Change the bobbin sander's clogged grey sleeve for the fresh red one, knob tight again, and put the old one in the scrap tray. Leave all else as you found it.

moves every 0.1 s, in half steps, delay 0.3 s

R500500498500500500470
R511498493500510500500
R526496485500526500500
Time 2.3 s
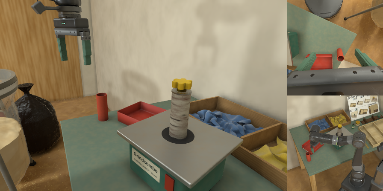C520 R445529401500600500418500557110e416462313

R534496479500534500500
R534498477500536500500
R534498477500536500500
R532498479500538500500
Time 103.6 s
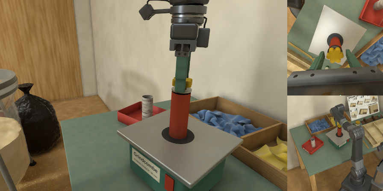C520 R522532350500600500520500598060e436465317

R498500500500400500500
R496500500500402500500
R498498500500402500500
R498498500500402500500
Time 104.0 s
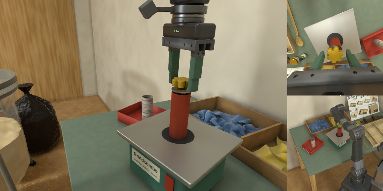C520 R522532350500600500447500585060e436465317

R498500500500402500500
R498500500500400500500
R498498500500400500500
R498498500500402500500
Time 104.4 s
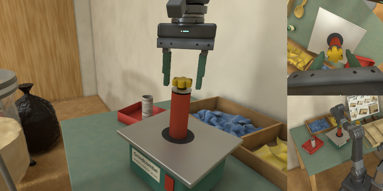C520 R522532350500600500403500525060e436465317

R498498500500402500500
R498498500500402500500
R498500500500402498500
R496500500500402498500
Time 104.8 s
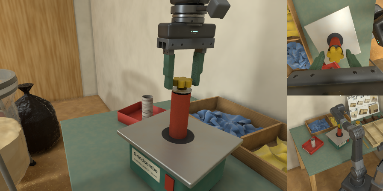C520 R522532350499600500413499451060e436465317

R496498500500400500500
R498496500500404500500
R500498498500428500500
R500498498500456500500
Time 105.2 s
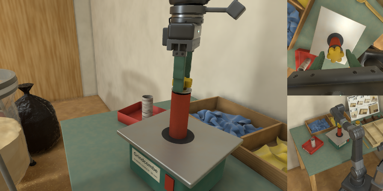C520 R522532351500600500470500404060e436465317

R498498500500478500500
hold
R498500500
R498500498500500500460
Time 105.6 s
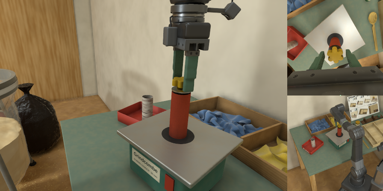C520 R522532351500600500518500402060e436465317

R498500498500500500460
R498498500500502500460
hold
hold
R498500500500500500460
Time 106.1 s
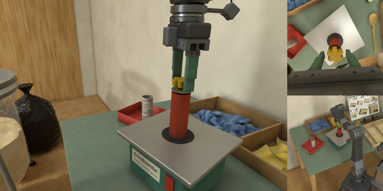C520 R522532350500600500519500402060e436465317

R498500502500500500490
R498500502500500500490
R498500502500500500490
hold
hold
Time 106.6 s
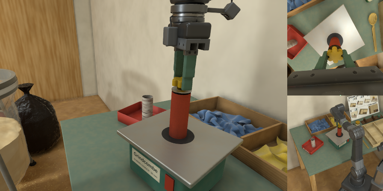C520 R522532350500600499518499402041e436465317

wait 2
R498500500500514500500
R498502500500534500500
R498502500500558500500
R498502500500576500500
R498502500500584498500
R498502500500586498500
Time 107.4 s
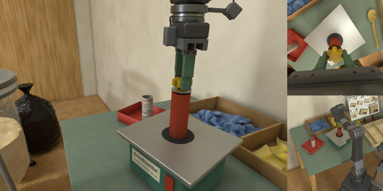C520 R522532350500600499506499400041e436465317

R498502500500586500500
R498502500500588500500
R498502502500588500500
R500502502500586500500
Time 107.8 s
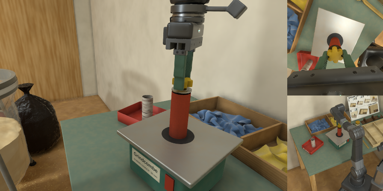C520 R522532350500600500448500415041e436465317

R500502500500586500500
R500502500500586500500
R498502500500586500500
R498502500500586500500
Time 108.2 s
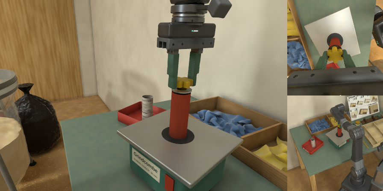C520 R522532350499600500406499465041e436465317

R498502500500588500500
R498502500500588500500
R498502500500586500500
R498502500500586500500
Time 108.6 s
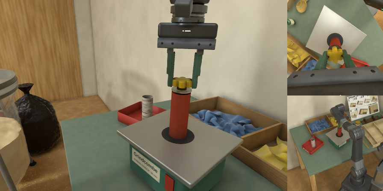C520 R522532350500600500404500530041e436465317

R498502500500586500500
R498502500500586500500
R498502500500586500500
R498502500500588500500
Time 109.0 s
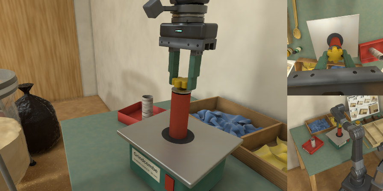C520 R522532350500600501443500582041e436465317

R498500500500588500500
R498500500500586500500
R498500500500586500500
R498500500500586500500
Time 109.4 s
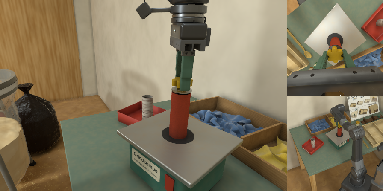C520 R522532350500600500506500600041e436465317

R498500500500586500500
R498500500500586500500
R498500500500586500500
R496500500500584500500
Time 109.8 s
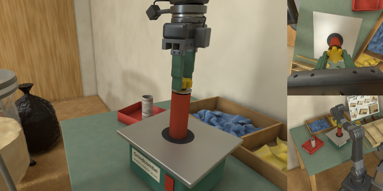C520 R522532350501600500566500575041e436465317

R496500500500584500500
R496500500500582500500
R496500500500566500500
R496502500500544500500
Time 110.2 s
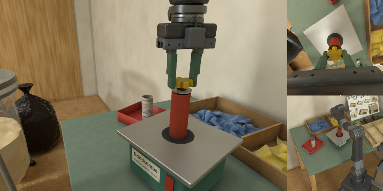C520 R522532350501600500598499519041e436465317

R496502500500522500500
hold
hold
R496502500500500500519
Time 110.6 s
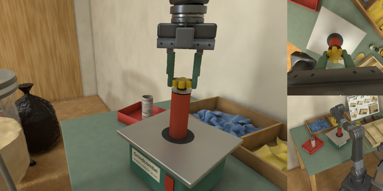C520 R522532350501600500595499470041e436465317

hold
hold
hold
R498500500
hold
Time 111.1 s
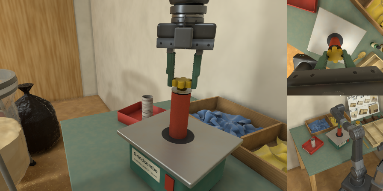C520 R522532350500600500594499466041e436465317

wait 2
R498498500500484500500
R498498500500464500500
R498500500500436500500
R498500500500412500500
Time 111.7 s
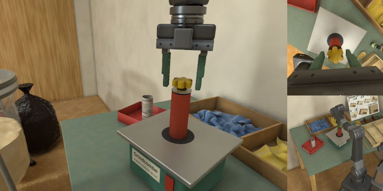C520 R522533350500600500594500467060e436465317

R498498500500404500500
R500498500500402500500
R500500500500402500500
R498500498500402500500
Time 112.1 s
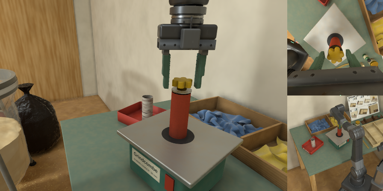C520 R521533350500600500599500513060e436465317

R498498500500400500500
R498498502500400500500
R498498500500402500500
R498498500500402500500
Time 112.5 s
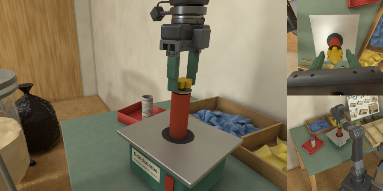C520 R522533350500600500563500577060e436465317

R498498500500402500500
R498500500500402500500
R500500498500400500500
R500500498500400500500
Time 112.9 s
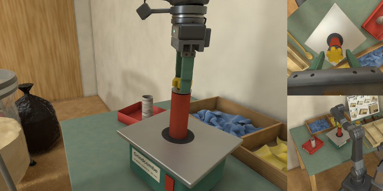C520 R522532350500600500492500600060e436465317

R498500500500402500500
R498498500498402500500
R498498500498402500500
R498498500500402500500
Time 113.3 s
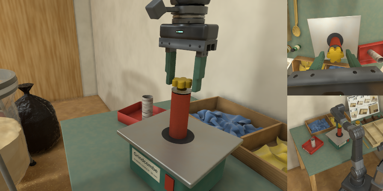C520 R522533350500600501425499566060e436465317

R498498500502400500500
R498500500500400500500
R498500500500402498500
R498500500500402500500
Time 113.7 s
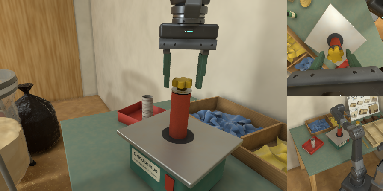C520 R522533350499600500400499497060e436465317

R498498500500402500500
R498500500500402500500
R496500500500400500500
R498498500500406500500
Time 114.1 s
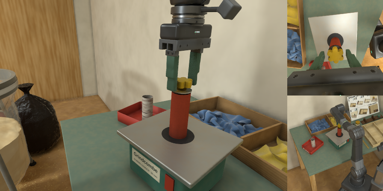C520 R522533350500600500430499429060e436465317

R498498500500428500500
R498498500502454500500
R498498500502478500500
hold
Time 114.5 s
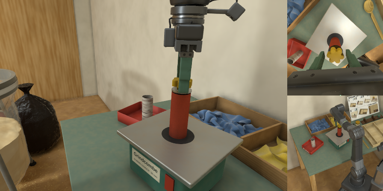C520 R522533351500600499497499400060e436465317

hold
R498500500500500498460
R498500500500500498460
R498498500500500500460
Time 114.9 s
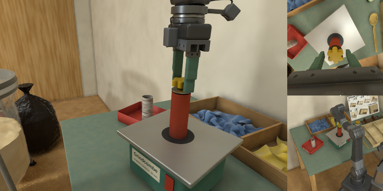C520 R522533351500600500519500402060e436465317

R498498498500500500460
R498498500500500500490
R498498500500500500490
R498498500500500500490
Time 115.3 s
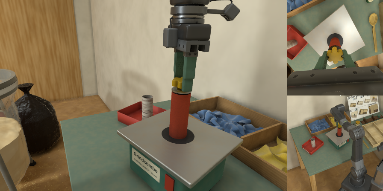C520 R522533350500600500519500402041e436465317

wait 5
R498498500500516500500
R498498500500534500500
R498498500500558500500
R496498500500576500500
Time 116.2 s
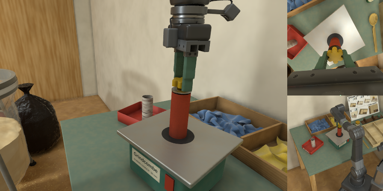C520 R522533350500600500519500402041e436465317

R496498500500584500500
R496498500500586500500
R496498500500586500500
R496498500500586500500
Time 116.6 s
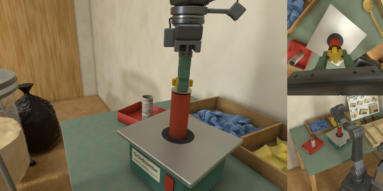C520 R522533350500600500477500403041e436465317

R496498500500586500500
R498498500500584500500
R498498500500584500500
R498498500500586500500
